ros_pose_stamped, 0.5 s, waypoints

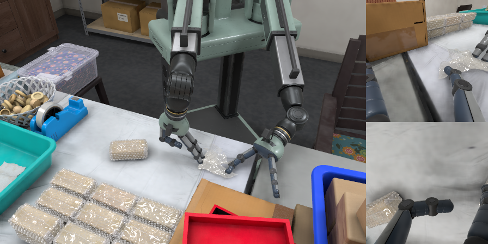R 464 -419 19, -10 -12 -99, 68 71 -16, 58, tips 0 28 106, 12 102 129, -12 104 127. L 645 -262 21, 32 -89 -33, -95 -29 -13, 126, tips 0 46 153, 12 -104 128, -12 -103 129. Camera 1093 -623 692, -71 28 -65, 37 93 -1
right_pose: {position: {x: 0.4638, y: -0.4189, z: 0.0187}, orientation: {x: -0.371, y: -0.925, z: 0.073, w: 0.027}}
right_gripper: {position: 0.0576}
right_thumb: {thumb_x: 0.0000, thumb_y: 0.0281, thumb_z: 0.1064}
right_index: {index_x: 0.0115, index_y: 0.1016, index_z: 0.1294}
right_middle: {middle_x: -0.0115, middle_y: 0.1041, middle_z: 0.1274}
left_pose: {position: {x: 0.6452, y: -0.2618, z: 0.0212}, orientation: {x: 0.632, y: -0.516, z: 0.495, w: 0.298}}
left_gripper: {position: 0.1261}
left_thumb: {thumb_x: 0.0000, thumb_y: 0.0456, thumb_z: 0.1529}
left_index: {index_x: 0.0115, index_y: -0.1036, index_z: 0.1283}
left_middle: {middle_x: -0.0115, middle_y: -0.1027, middle_z: 0.1291}

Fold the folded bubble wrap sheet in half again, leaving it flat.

right_pose: {position: {x: 0.4662, y: -0.4160, z: 0.0405}, orientation: {x: -0.369, y: -0.922, z: 0.107, w: 0.044}}
right_gripper: {position: 0.0537}
right_thumb: {thumb_x: 0.0000, thumb_y: 0.0281, thumb_z: 0.1063}
right_index: {index_x: 0.0115, index_y: 0.0987, index_z: 0.1317}
right_middle: {middle_x: -0.0115, middle_y: 0.0988, middle_z: 0.1320}
left_pose: {position: {x: 0.6456, y: -0.2619, z: 0.0175}, orientation: {x: 0.631, y: -0.520, z: 0.495, w: 0.293}}
left_gripper: {position: 0.1256}
left_thumb: {thumb_x: 0.0000, thumb_y: 0.0458, thumb_z: 0.1529}
left_index: {index_x: 0.0115, index_y: -0.1032, index_z: 0.1289}
left_middle: {middle_x: -0.0115, middle_y: -0.1046, middle_z: 0.1272}
